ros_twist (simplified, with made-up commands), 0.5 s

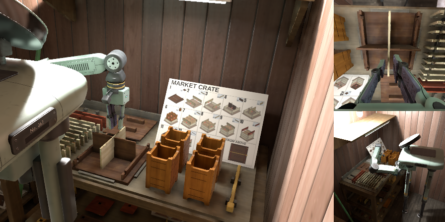R 550 -121 157, 0 0 -100, 14 99 0, 20. Base. Camera -379 -470 663, 90 15 -41, 19 -98 6

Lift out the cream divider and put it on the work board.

twist: {linear: {x: 0.001, y: -0.005, z: -0.017}, angular: {x: 0.01, y: 0.01, z: -0.03}}
gripper: {position: 0.020}
cmd_vel: {linear: {x: 0.000, y: 0.000}, angular: {z: 0.000}}
